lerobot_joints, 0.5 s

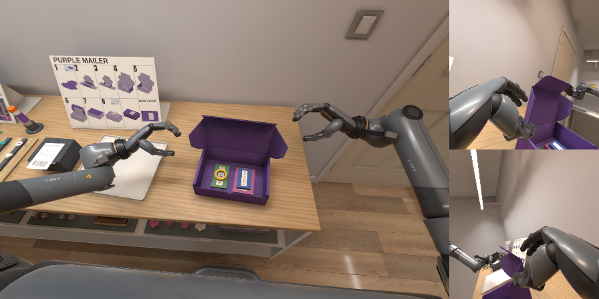R joints 13 45 -2 90 135 -74 -26, 516 -191 1072, -32 88 -34, 73 46 51, 47, tips 16 15 123, 26 78 125, 6 79 124, -15 79 121. L joints 20 81 -65 105 32 45 77, 485 197 1002, -1 -92 -38, -85 21 -48, 47, tips 17 -15 124, 26 -79 125, 6 -79 125, -15 -79 121. Torso joints 733. Base. Camera 123 6 1478, 59 5 -81, 8 -100 0
{"right_j1.pos": 13.3, "right_j2.pos": 45.5, "right_j3.pos": -2.2, "right_j4.pos": 90.5, "right_j5.pos": 134.8, "right_j6.pos": -73.7, "right_j7.pos": -26.2, "right_grip.pos": 49, "right_thumb_x.pos": 16.2, "right_thumb_y.pos": 15.1, "right_thumb_z.pos": 123.4, "right_index_x.pos": 26.4, "right_index_y.pos": 78.0, "right_index_z.pos": 124.6, "right_middle_x.pos": 5.6, "right_middle_y.pos": 79.0, "right_middle_z.pos": 124.4, "right_ring_x.pos": -15.4, "right_ring_y.pos": 78.8, "right_ring_z.pos": 120.7, "left_j1.pos": 20.1, "left_j2.pos": 81.2, "left_j3.pos": -65.1, "left_j4.pos": 105.3, "left_j5.pos": 31.6, "left_j6.pos": 44.9, "left_j7.pos": 77.3, "left_grip.pos": 49, "left_thumb_x.pos": 17.0, "left_thumb_y.pos": -15.0, "left_thumb_z.pos": 123.5, "left_index_x.pos": 26.4, "left_index_y.pos": -78.7, "left_index_z.pos": 124.9, "left_middle_x.pos": 5.6, "left_middle_y.pos": -79.0, "left_middle_z.pos": 124.8, "left_ring_x.pos": -15.4, "left_ring_y.pos": -78.7, "left_ring_z.pos": 121.2, "t1.pos": 732.9, "forward.pos": 0.0, "left.pos": 0.0, "turn_left.pos": 0.0}

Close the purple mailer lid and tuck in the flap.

{"right_j1.pos": 10.9, "right_j2.pos": 43.4, "right_j3.pos": -4.5, "right_j4.pos": 87.3, "right_j5.pos": 135.5, "right_j6.pos": -69.7, "right_j7.pos": -19.1, "right_grip.pos": 49, "right_thumb_x.pos": 16.3, "right_thumb_y.pos": 15.0, "right_thumb_z.pos": 123.4, "right_index_x.pos": 26.4, "right_index_y.pos": 77.5, "right_index_z.pos": 124.3, "right_middle_x.pos": 5.6, "right_middle_y.pos": 79.0, "right_middle_z.pos": 124.0, "right_ring_x.pos": -15.9, "right_ring_y.pos": 78.8, "right_ring_z.pos": 120.7, "left_j1.pos": 36.3, "left_j2.pos": 70.7, "left_j3.pos": -77.3, "left_j4.pos": 83.8, "left_j5.pos": 20.4, "left_j6.pos": 59.8, "left_j7.pos": 105.5, "left_grip.pos": 50, "left_thumb_x.pos": 17.0, "left_thumb_y.pos": -14.7, "left_thumb_z.pos": 123.5, "left_index_x.pos": 26.6, "left_index_y.pos": -78.8, "left_index_z.pos": 124.9, "left_middle_x.pos": 5.6, "left_middle_y.pos": -79.5, "left_middle_z.pos": 124.7, "left_ring_x.pos": -15.7, "left_ring_y.pos": -78.5, "left_ring_z.pos": 121.1, "t1.pos": 732.9, "forward.pos": 0.0, "left.pos": 0.0, "turn_left.pos": 0.0}
